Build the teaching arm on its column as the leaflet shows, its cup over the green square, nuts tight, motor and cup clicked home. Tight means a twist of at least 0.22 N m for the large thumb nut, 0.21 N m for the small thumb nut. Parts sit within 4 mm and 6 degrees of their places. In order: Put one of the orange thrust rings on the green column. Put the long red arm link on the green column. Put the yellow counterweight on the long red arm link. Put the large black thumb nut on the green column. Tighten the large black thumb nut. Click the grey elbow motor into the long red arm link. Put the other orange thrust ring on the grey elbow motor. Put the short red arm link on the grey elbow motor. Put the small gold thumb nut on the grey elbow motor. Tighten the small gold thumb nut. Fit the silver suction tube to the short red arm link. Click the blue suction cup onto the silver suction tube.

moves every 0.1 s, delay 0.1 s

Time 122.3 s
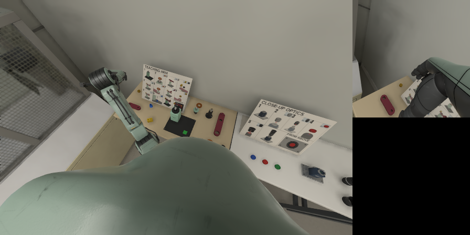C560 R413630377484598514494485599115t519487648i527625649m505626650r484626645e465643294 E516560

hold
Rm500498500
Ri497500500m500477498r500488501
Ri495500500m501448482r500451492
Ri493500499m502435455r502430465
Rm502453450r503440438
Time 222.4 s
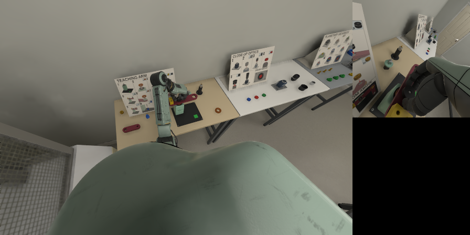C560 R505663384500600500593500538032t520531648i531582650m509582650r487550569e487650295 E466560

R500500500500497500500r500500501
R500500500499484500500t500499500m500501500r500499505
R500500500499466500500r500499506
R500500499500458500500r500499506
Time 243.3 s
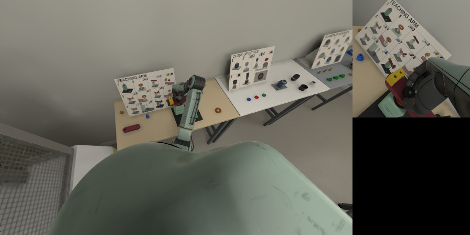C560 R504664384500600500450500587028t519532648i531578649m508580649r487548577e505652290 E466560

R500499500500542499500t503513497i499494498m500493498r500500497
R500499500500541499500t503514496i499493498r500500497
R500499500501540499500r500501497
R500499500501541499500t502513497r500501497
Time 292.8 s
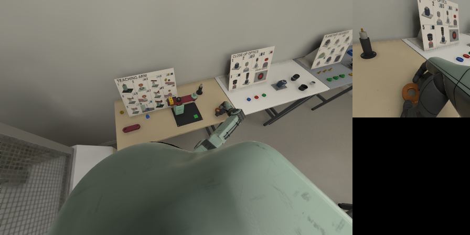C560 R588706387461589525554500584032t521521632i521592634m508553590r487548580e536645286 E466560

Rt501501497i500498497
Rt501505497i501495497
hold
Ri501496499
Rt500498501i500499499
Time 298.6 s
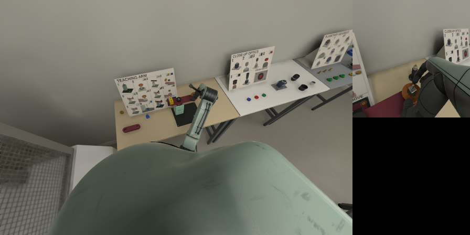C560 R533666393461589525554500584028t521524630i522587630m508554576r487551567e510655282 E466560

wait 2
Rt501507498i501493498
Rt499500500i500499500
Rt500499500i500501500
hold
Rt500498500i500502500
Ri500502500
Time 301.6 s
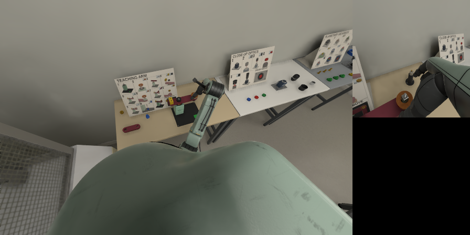C560 R537653391461589525554500584083t520487647i520625648m508553590r487548580e514653286 E466560

B496500487
B491500473
R502499499 B486500460
R503499498 B483501452
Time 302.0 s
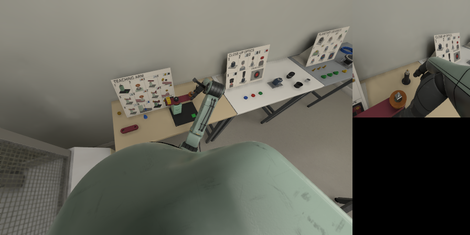C560 R537653391462589525554500584083t520487647i519625648m508553590r487548580e515652285 E466560

B483501448
R501500499 B483501450
B485501457
B489500468
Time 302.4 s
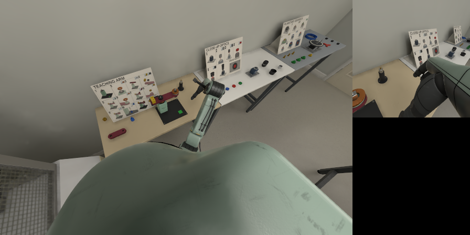C560 R537653391461589525554500584083t520487647i519625648m508553590r487548580e514652286 E466560

R498500501 B494500482
hold
R497501501
R498500501
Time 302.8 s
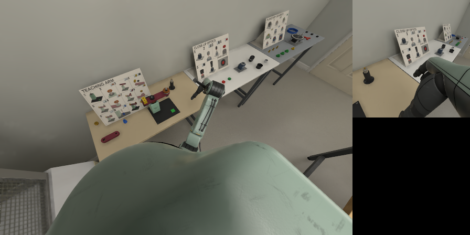C560 R537653391461589525554500584083t520487647i519625648m508553590r487548580e514652286 E466560

hold
hold
hold
hold
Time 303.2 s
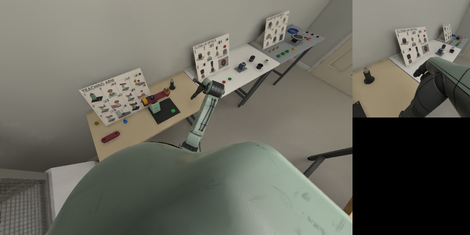C560 R537653391461589525554500584083t520487647i519625648m508553590r487548580e514652286 E466560

R499500500
hold
hold
hold
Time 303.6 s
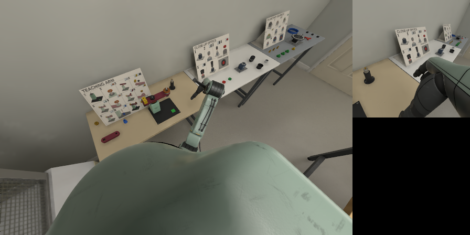C560 R537653391461589525554500584083t520487647i519625648m508553590r487548580e514653286 E466560

hold
hold
hold
R495499497502499504500t500505501i500494502
R489498494505498509500t500509501i500490502
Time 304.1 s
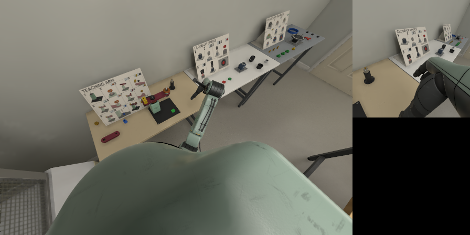C560 R537653391461589525554500584083t520487647i519625648m508553590r487548580e514653286 E466560

R485497492507497513500t500511501i500488501
R482496491509496515500t500511500i500489500
R479499489509495515500t500510500i500490500
R474501487509495515500t500511500i500490500
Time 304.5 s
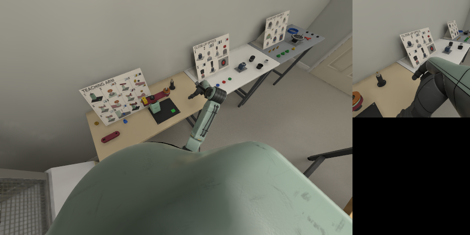C560 R530651388445578531550501587064t520499649i520611650m508553590r487548580e513655279 E466560

R468504485508494515500t500511500i500489500
R461507483506493512500t500511500i500490500
R457509483503491507500t500510500i500496500
R454510483501489503500t500503500i500496500
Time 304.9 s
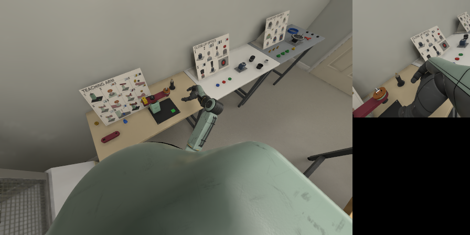C560 R515652382428561533542500591044t520512649i520598650m508553590r487548580e507660268 E466560

R454512483500488501500t500502500i500496500
R455513482500489501500i500498500
R455513482500490501500t500509499i501491499m500500498r500501498
R454513482500490501500t500502500i500499500m499500500r500501500
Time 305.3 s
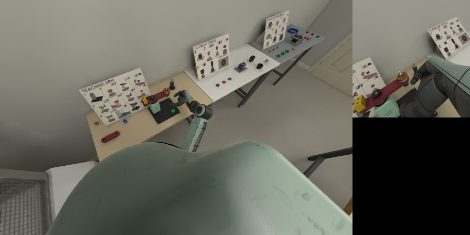C560 R494657374422559522527500596037t520517649i520594650m508553590r487548580e500662260 E466560

R454513482500490501500t500504500i500495500m500500499r500500499
R454513482500490501500t499497500i499504500m500500501r500500501
R454513483500490501500t500498500
R455513483500490500500
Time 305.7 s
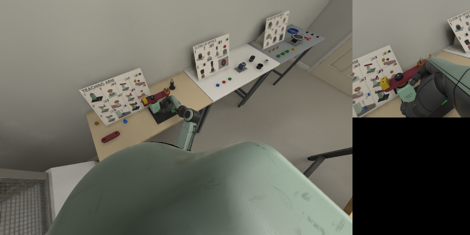C560 R473663365419558510512500599031t519521649i520590650m508553589r487549579e495663252 E466560

R454513482500491499500i500501500
R454513482501491498500
R454512482501490496500
R453512482502490494500
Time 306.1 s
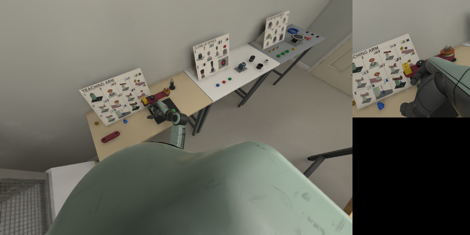C560 R453669357420560498497500600035t520519649i519593650m508553589r487549580e493664246 E466560

R453512483502491494500
R453512483502491494500
R453512482502491494500
R453512482502491494500
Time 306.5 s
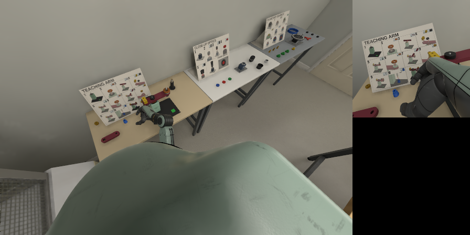C560 R432674348427567488482498598035t520519649i519593650m508553589r487549580e493664244 E466560

R453512482502490494500
R453511482502490494500
R453511483502491494500
R452511483502491494500
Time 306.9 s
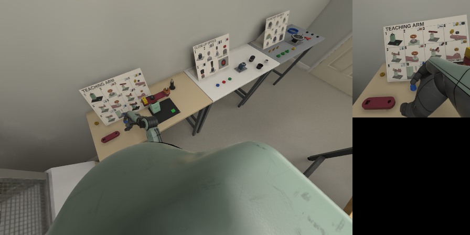C560 R411680340436574480468498595035t520519649i519593650m508553589r487549580e492664247 E466560

R452512482502491494500
R452512482502491494500
R453511483502491494500
R457511484502491495500
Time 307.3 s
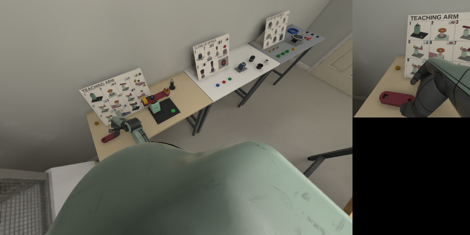C560 R391686331447580474455499589035t520519649i519593650m508553589r487549580e487663253 E466560

R469514489501494497500
R483516495501497498500
R494510499
hold
